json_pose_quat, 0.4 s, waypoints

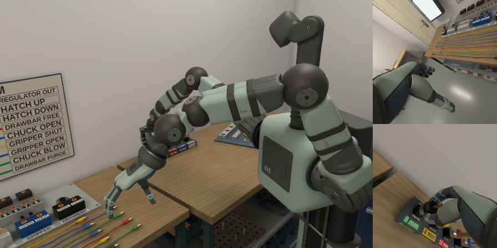R 375 -704 950, -1 1 -100, 29 -96 -1, 29, tips 12 19 104, 20 60 105, 5 60 105, -8 35 48. L 571 72 1155, 0 0 -100, -100 0 0, 81, tips 13 10 103, 18 -89 104, 3 -89 105, -11 -90 102. Base. Camera 644 697 1579, -30 -89 -35, -94 33 -3
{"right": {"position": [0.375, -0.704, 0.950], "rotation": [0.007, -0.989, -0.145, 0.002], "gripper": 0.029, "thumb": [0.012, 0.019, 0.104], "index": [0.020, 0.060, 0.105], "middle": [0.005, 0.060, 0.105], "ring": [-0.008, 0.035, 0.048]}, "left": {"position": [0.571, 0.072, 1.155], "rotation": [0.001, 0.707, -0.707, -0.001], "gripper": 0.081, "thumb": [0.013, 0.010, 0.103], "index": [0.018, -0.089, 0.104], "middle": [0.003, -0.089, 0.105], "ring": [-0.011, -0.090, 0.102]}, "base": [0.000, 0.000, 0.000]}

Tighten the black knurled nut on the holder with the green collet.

{"right": {"position": [0.375, -0.704, 0.951], "rotation": [0.008, -0.958, 0.287, 0.007], "gripper": 0.012, "thumb": [0.015, 0.032, 0.102], "index": [0.019, 0.053, 0.104], "middle": [0.005, 0.054, 0.104]}}
